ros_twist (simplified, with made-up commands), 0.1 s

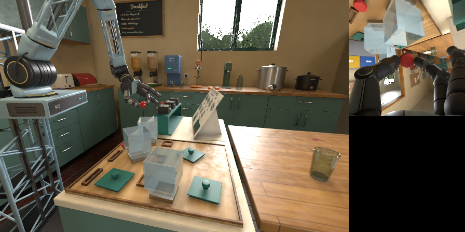R 535 58 223, 52 -61 -60, 82 56 15, 28, tips 0 -26 175, 30 95 176, 0 25 177, -30 95 176. Base. Camera 651 -780 394, 7 96 -28, 100 -7 1

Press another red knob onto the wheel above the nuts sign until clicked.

twist: {linear: {x: 0.003, y: 0.158, z: -0.005}, angular: {x: -0.31, y: -0.28, z: 0.56}}
gripper: {position: 0.013}
thumb: {thumb_x: 0.000, thumb_y: 0.000, thumb_z: 0.000}
index: {index_x: 0.000, index_y: 0.000, index_z: 0.000}
middle: {middle_x: 0.000, middle_y: 0.000, middle_z: 0.000}
ring: {ring_x: 0.000, ring_y: 0.000, ring_z: 0.000}
cmd_vel: {linear: {x: 0.000, y: 0.000}, angular: {z: 0.00}}
